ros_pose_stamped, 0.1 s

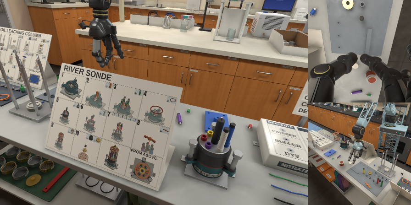R 762 -123 216, 0 0 -100, 97 -25 0, 5, tips 0 -17 178, 30 101 173, 0 11 180, -30 105 172. Base. Camera 3 -413 480, 86 6 -51, 11 -99 6
pose: {position: {x: 0.7625, y: -0.1229, z: 0.2158}, orientation: {x: -0.790, y: -0.614, z: -0.001, w: 0.001}}
gripper: {position: 0.0046}
thumb: {thumb_x: 0.0000, thumb_y: -0.0166, thumb_z: 0.1783}
index: {index_x: 0.0303, index_y: 0.1006, index_z: 0.1734}
middle: {middle_x: 0.0000, middle_y: 0.0113, middle_z: 0.1802}
ring: {ring_x: -0.0303, ring_y: 0.1048, ring_z: 0.1723}
base: {forward: 0.0000, left: 0.0000, turn_left: 0.000}

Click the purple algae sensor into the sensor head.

gripper: {position: 0.1285}
thumb: {thumb_x: 0.0000, thumb_y: -0.0831, thumb_z: 0.1794}
index: {index_x: 0.0303, index_y: 0.1196, index_z: 0.1611}
middle: {middle_x: 0.0000, middle_y: 0.0783, middle_z: 0.1818}
ring: {ring_x: -0.0303, ring_y: 0.1215, ring_z: 0.1596}
